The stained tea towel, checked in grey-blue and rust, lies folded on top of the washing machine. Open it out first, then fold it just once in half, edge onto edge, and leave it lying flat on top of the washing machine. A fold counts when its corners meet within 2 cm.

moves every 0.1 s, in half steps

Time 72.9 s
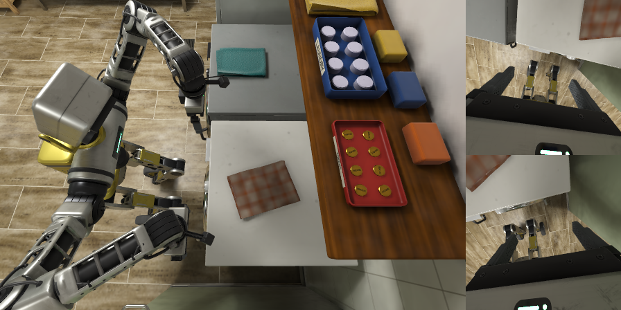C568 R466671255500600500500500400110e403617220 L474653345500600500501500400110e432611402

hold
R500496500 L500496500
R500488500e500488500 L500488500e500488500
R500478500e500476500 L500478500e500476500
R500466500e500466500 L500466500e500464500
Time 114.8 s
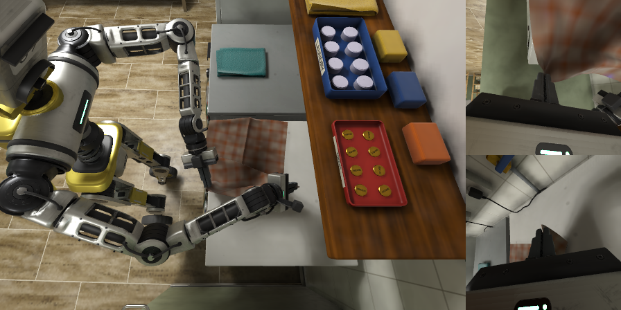C568 R555678293569563534503545411002e450652247 L481683293523562425597476510002e460627400

R509568415476504497500e490504482 L514556418489498499500
R510566417479504498500 L514556416490498501500
R508564413479504498500 L513554414488498502500
R507562414479504498500 L513552414489496499500e481554414
R505554423480504498500 L511544423491496499500e479538421
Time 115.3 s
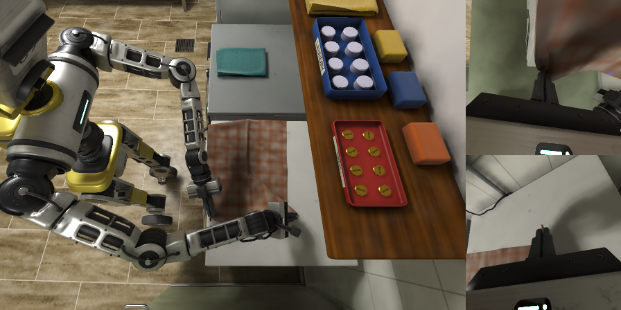C568 R558698268572567516500523403002e448654244 L484700268523554419597478513002e458644379

R504544434484504497500 L511536434492498500500e479528427
R503534449489502497500 L510528451494498502500
R503526461491502499500 L508520464496498501500
R500514479494502500500 L504512480
R500504494
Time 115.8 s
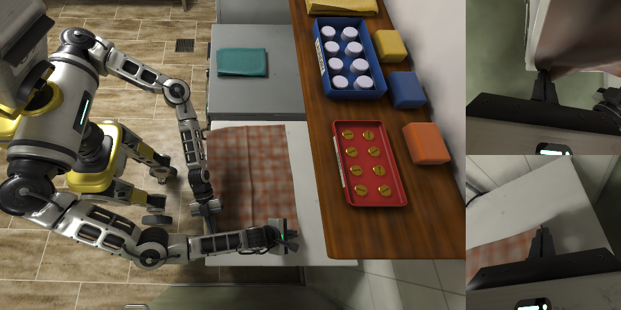C568 R559707255574567508499513401002e448655245 L485707255523550417597480515002e454648364

hold
hold
hold
R502506493495502497500 L504506501504496499500
R504510486489506497500 L509510501510494497500
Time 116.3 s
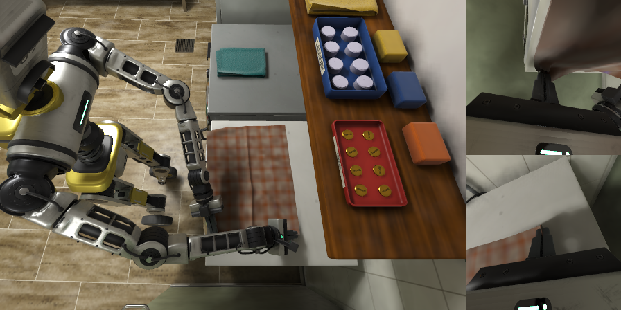C568 R559708254575566505497511401002e448655245 L486708256525552418596479516002e453649364

R505514482487508498500 L515510500510494499500
R506510479486506496528 L518508498508494500528
R503508482489506497500 L515504500506496498500
R500504485491504499500 L509500501
R498502480 L504496505
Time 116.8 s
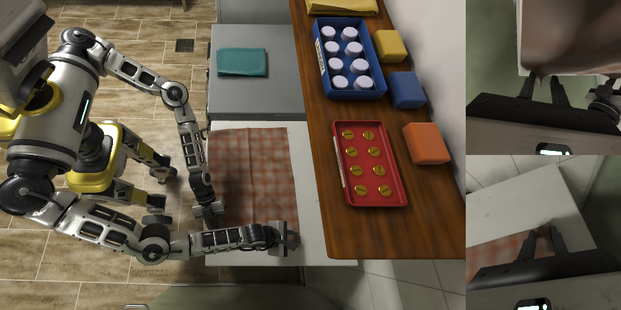C568 R560709250576565495493501400030e449655247 L489709256528556422596477518030e453647360

R498500467 L503492510
R497498463 L500480521506500494500
R496492468 L501464535513500488500
R493478479 L499458542519502486500
R495462491 L497464545524508484500
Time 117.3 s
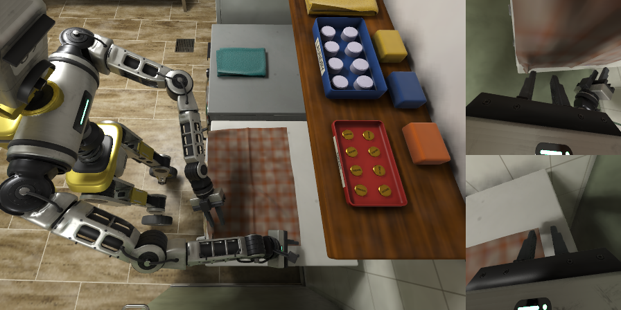C568 R559706242576565495493500400030e447654243 L489701264532561428593467514030e457644369

R496456501 L496468547529512485500e524422518
R499458509 L497468551531512486500e521414512
R499472509 L497468551531512486500e514420512
L495474552531512484500e509426508
Re500500500 L495478552531510484500e504432507
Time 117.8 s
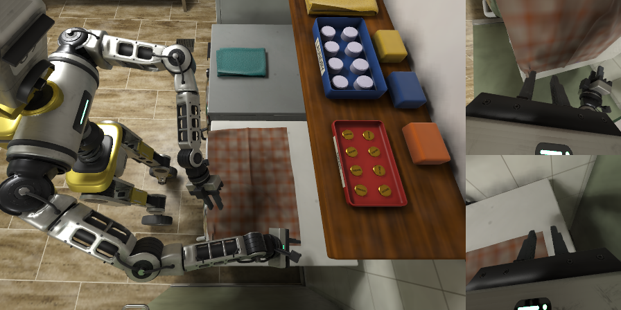C568 R559699243576565495493500400030e446653238 L488693278535575444588453492030e461623373

L498484553531512486500
L498492553530516489500
L498496553528518489500
L496500554526522490500
L496500554524524490500
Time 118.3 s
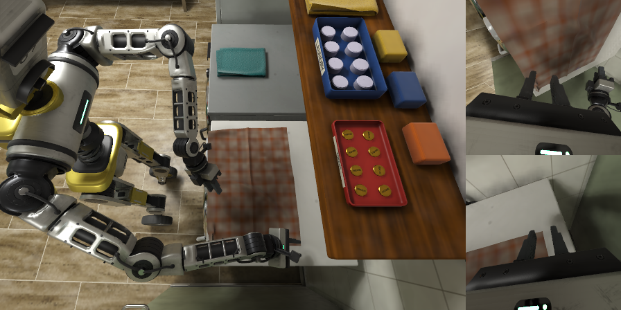C568 R559699243576565495493501400030e446653238 L487691292536584459579449465030e461610377

L496502554525526492500
L495502552525526492500
L496502554525526492500
L496502554525526492500e493468513
L496502554523526493500e493470511
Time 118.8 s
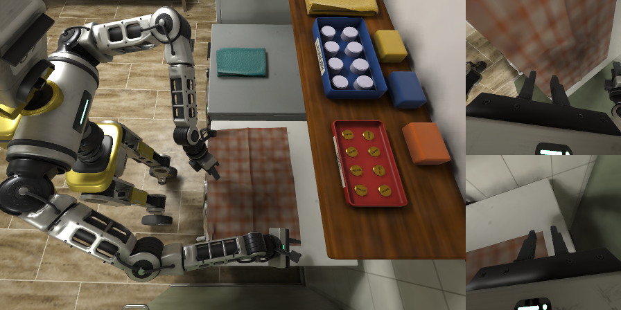C568 R559699243576565495493500400030e446653238 L485692307534590471563456436030e460602381

L496504556525524492500e493472511
L497504558525524492500
L497504558525526494500e496488522
L499504557525526494500e499498530
L499506557525526492500e498498528
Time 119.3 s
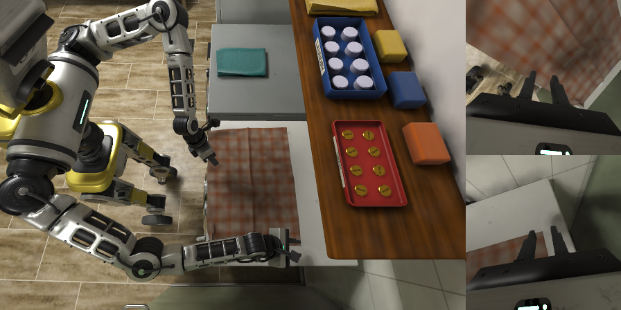C568 R559699243576565495493500400030e446653239 L484693321534593483544468416030e458597387

L498506559525526492500e498502534
L500506561523526493500e501516542
L501510563522526497500e500518548
L501514563521528502500e498520553
L501522565520530504500e496530556
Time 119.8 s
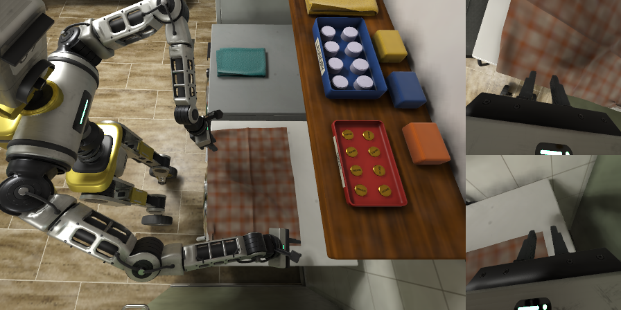C568 R559699243576565495493501400030e446653239 L484696339534594495517488402030e458600398

L500530567518528505500e495538556
L502528558516524505500e494538548
L501522544514520504500e494532540
L501512525
L499506509
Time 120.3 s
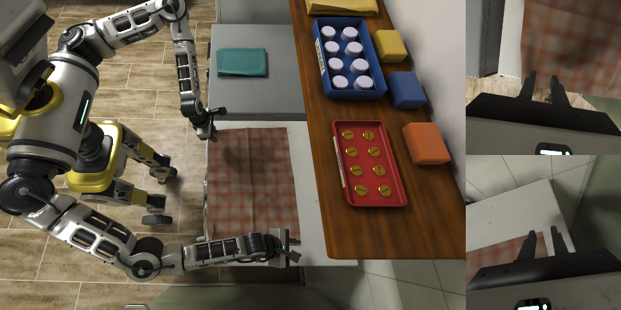C568 R559699243576565495493500400030e446653238 L484701351530595500500500400030e456609410

hold
L500500500
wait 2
Re497514511
Re495524518
R500502500e496526522
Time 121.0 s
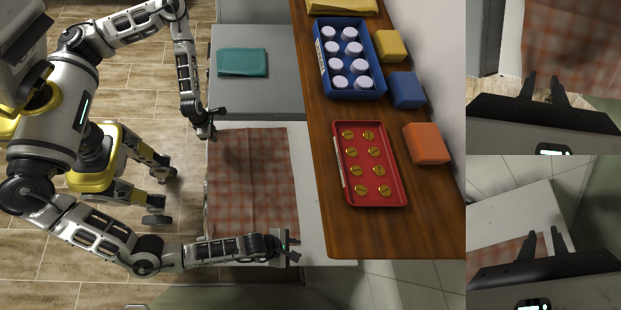C568 R559699243576565495493501400030e445655240 L484701351530595500501500400030e456609410

Re498524521
Re499522523
Re499520523
Re500518525
Re500516527
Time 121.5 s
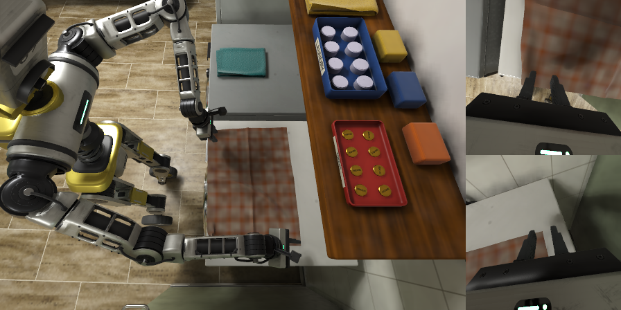C568 R559699243576565495493501400030e445661247 L484701351530595500501500400030e456609410

Re501514529
hold
Re502506512
hold
hold
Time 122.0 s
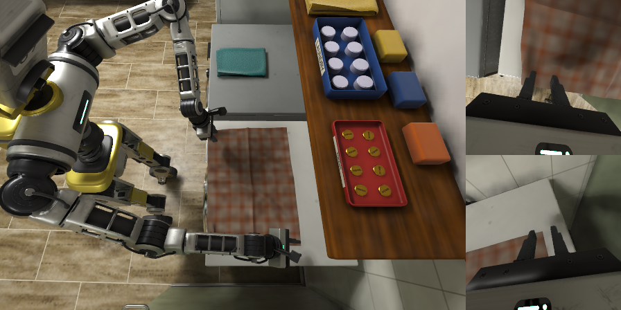C568 R559699243576565495493501400030e445663251 L484701351530595500501500400030e456609410

hold
R475498501501500502500 L498514494
R449494504500498506500 L497528490
R425494507501498510500 L497534490
R413492510502498512500 L498532494
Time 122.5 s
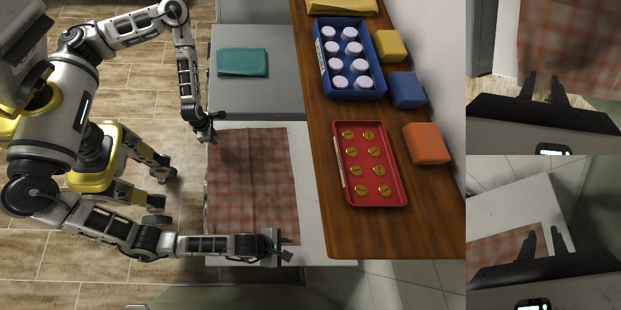C568 R551698244574567495494500400030e437670247 L483705350530595500501500400030e457612408

R404496513502496512500 L499530498
R402496514500496513500 L500524500e502524499
R402500514500496513500 L498518501e499528509
R404500515502496512500 L500512500e498524507
R405504517502496512500e464512486 Le499514504
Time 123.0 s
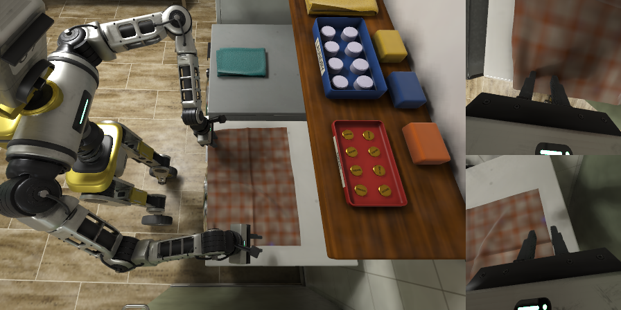C568 R523697247566575498497500400030e419679239 L483712349530595500501500400030e458618408

R405504517502496512500e437518480 L500506500501500502490
R404508520502496512500e434514477 L500506500501500502490
R403508518502496512500 L499504498500500500490
R407516517501498510500 L499504498500500500490
R412524513500498506500 L499504498500500500495
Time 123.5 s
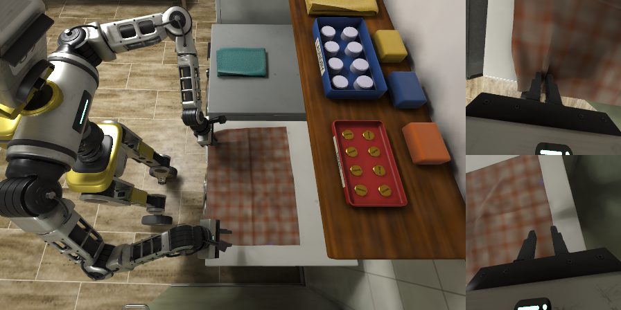C568 R497699251558582500500501400030e401683234 L483712349530595500501500400010e458619408

R427530508 L499504496500500500495
R449534504
R474536504501500502500 L499494498
R492534502 L499482498
R500528500 L503460503
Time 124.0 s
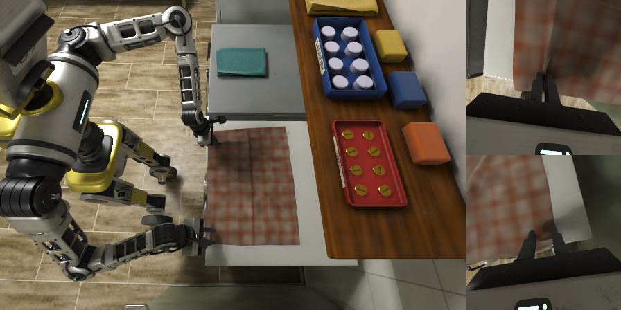C568 R485708253556583500500500400030e388684234 L483710348530595500501500400007e458618408

R500520500 L502444508
R500514500 L501442510
R502508499 L502452506
R502504493 L504484492
R503504484 L508516479
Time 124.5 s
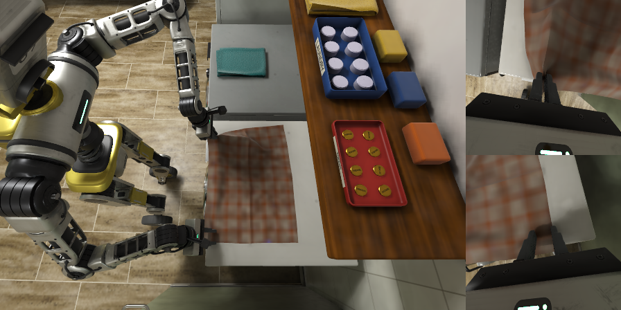C568 R485711252557582501500500400030e387684234 L484698349530595500501500400007e456611411

R507504477 L512536471
R508504472 L516540470
R509504470 L518540471
R508504472 L517534474500502500523
R505504482 L510526484
